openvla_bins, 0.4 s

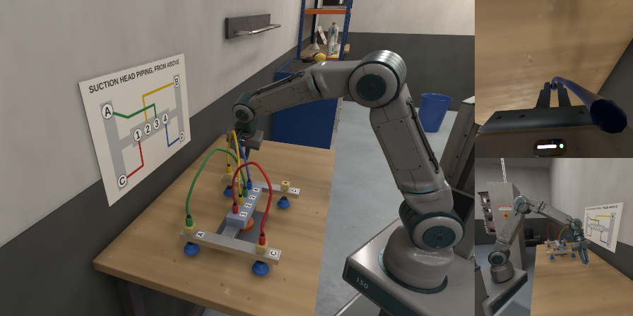R 21 -9 1021, -4 61 79, -95 -27 17, 14. Base. Camera 525, 0 -89 -46

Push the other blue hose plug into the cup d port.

142 116 95 98 142 198 0 128 128 128
